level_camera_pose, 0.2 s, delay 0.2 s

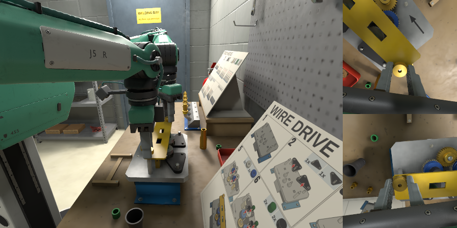R -66 232 372, 0 100 0, -3 0 100, 26. L -19 230 577, 0 100 0, -55 0 84, 26. Base. Camera 379, -1 36 93, 100 4 0
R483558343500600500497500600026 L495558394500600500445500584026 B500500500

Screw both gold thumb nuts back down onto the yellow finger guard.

R484558343500600500582500557000 L495558394500600501540499592000
